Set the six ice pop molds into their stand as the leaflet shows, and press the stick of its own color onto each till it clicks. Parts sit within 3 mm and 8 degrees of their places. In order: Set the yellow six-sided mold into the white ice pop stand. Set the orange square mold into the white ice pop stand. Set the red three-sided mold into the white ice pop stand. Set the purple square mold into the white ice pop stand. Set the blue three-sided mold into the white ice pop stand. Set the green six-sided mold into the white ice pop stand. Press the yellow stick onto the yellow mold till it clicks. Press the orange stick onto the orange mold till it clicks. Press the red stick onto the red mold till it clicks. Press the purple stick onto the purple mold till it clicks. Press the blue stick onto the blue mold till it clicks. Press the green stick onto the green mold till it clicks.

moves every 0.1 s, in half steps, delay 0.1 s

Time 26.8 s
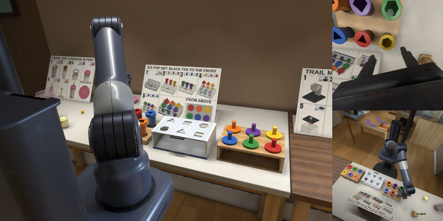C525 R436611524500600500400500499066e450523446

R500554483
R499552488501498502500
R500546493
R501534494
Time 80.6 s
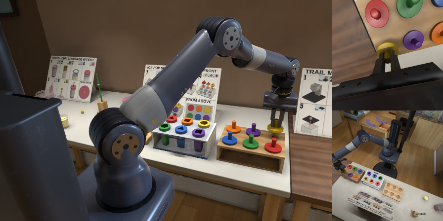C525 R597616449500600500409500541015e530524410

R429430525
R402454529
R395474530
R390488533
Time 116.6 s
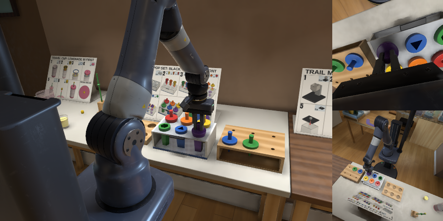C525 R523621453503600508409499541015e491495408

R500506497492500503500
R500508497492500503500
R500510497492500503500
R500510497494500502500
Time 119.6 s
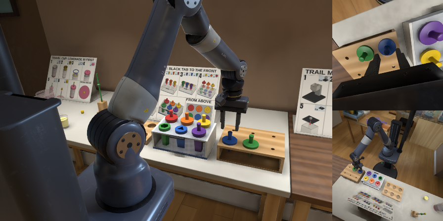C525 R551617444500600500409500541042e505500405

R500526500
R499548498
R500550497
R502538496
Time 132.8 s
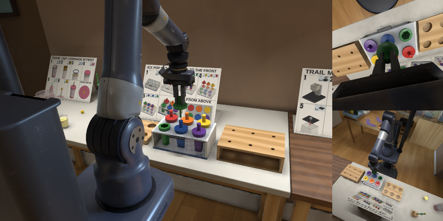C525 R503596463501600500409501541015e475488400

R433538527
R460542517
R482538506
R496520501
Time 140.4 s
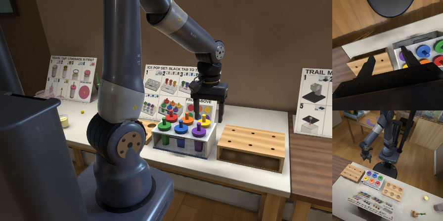C525 R528597428500600500409500541070e479485385

hold
hold
hold
hold
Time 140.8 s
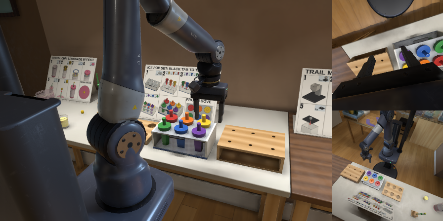C525 R528597428500600500409500541070e479485385

done
